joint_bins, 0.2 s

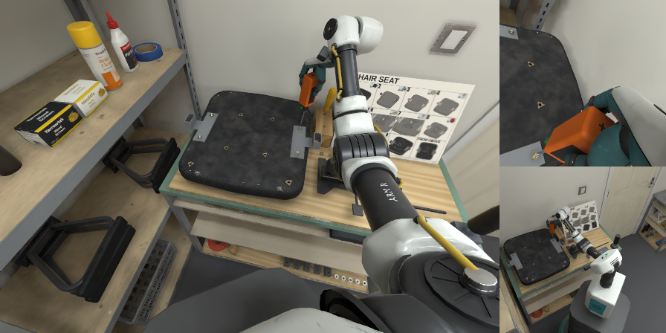R joints 58 30 65 35 -89 -23, 627 -453 280, 3 0 -100, 98 22 3, 36, tips 15 20 124, 23 71 126, 6 71 125, -10 42 56, -22 42 51. Torso joints 381. Base. Head -20 50. Camera 74 -32 677, 59 -22 -78, -34 -94 0

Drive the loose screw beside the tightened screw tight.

127 128 128 129 129 128 56 128 128 128 128 128 128 128 128 128 128 128 128 128 128 128 128 128 128 128 128 128
